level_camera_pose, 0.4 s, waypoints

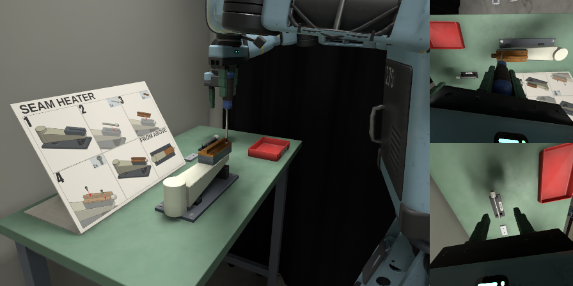R 21 229 1084, 1 100 0, 89 -1 -46, 52. L 36 131 808, -1 100 1, -66 0 -75, 29. Base. Camera 1239, 0 33 94, 100 -1 0
R505557521501600500589499454052 L509533452499600501434500425029 B500500500

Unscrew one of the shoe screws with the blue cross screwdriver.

L509534452499600501481500402000
